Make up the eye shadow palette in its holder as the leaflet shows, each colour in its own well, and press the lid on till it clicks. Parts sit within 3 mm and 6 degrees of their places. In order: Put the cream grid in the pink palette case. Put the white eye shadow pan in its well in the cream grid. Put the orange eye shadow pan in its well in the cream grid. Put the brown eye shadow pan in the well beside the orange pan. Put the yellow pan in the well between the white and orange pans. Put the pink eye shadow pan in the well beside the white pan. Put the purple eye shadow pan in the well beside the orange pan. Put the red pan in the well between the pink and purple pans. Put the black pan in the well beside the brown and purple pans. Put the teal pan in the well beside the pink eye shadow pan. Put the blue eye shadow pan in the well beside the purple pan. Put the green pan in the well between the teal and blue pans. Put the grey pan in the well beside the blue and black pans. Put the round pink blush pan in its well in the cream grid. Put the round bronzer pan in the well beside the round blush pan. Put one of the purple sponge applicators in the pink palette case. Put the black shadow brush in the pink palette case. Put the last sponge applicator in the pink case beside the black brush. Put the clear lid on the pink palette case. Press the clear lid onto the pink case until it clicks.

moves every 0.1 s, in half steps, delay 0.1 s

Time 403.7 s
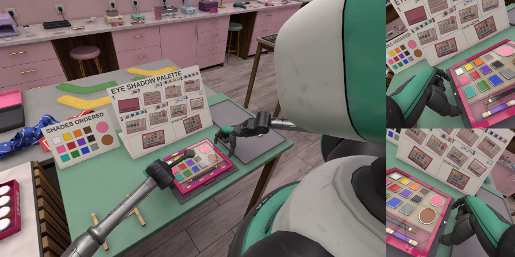C541 R538656400480597487443499582051t516501624i515591625m506543574r490540566l478539559e638592354 L482655362520597515556501417050t515498625i515409625m506456574r490460566l478461559e446596259

R515460501501500498500 L492462487499500502500
R522458499501500496500 L494458481
R527452497501500496500t500497500i500504500 L492452474497500503500t500504500i500496500
R530450494502500494500t500498500i500502500 L491448471496500505500t500503500i500497500
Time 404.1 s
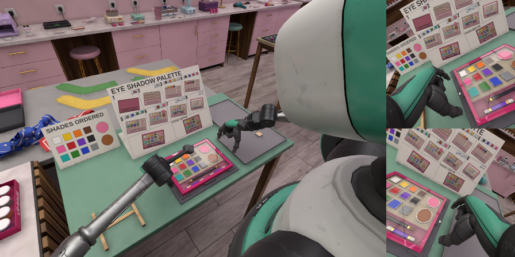C541 R541649400481597488443499582054t515499624i515594625m506543574r490540566l478539559e642584355 L481648359520597515556501417054t515500625i515406625m506456574r490460566l478461559e444593257

R531448492502500494500t500495500i500505500 L490448469496500505500t500505500i500495500
R532450493504500495500t500498500i500502500 L490450469496500505500t500503500i500498500
R532454494504500495500t500495500i500505500 L492454469494500504500t500505500i500496500
R527458495502502494500t500498500i500502500 L493458472496500505500t500502500
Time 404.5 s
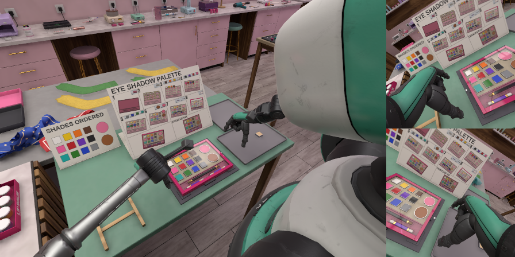C541 R548637399484598491443499582061t515495624i515599625m506543574r490540566l478539559e647579351 L478637352516598512556501417063t515506624i515401625m506456574r490460566l478461560e440588253

R522464497502500494500t500495499i500504499 L494464476496502505500t500504499i500496499
R520468499501500496500t500499500i500501500 L494468481t500501500i500498500
R516474497501500496500t500496499i500503499 L497474486497500501500t500503499i500497499
R513478498t500499500i501500500 L498480487497500501500t500501500i500499500
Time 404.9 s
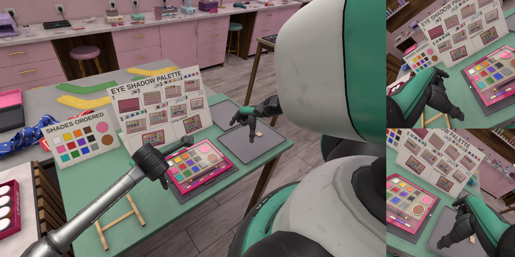C541 R553630399487599492443499582068t515490624i515603625m506543574r490540566l478539559e650582345 L477630348513599510555501417069t515510624i515396624m506456574r490460566l478461559e438584250

R509484499501500498500t500498499i500502499 L497484490497500501500t500502499i500498499
R506488500501500498500 L498488495
R504494499 L499494497499500502500
hold
